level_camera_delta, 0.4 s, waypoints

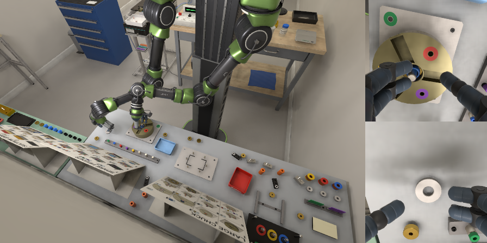R -539 922 616, 0 100 0, 94 0 -34, 48, tips 0 -32 131, 12 32 132, -12 32 132. L -282 855 592, 0 100 0, -29 0 -96, 34, tips 0 26 146, 12 -25 146, -12 -25 146. Base. Camera 1808, -4 81 58, 100 4 0

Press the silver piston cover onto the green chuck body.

R501517499500500500492t500503498i500498499m500498499 L560498419500477500501t500500500i500500500m500500500 B500500500
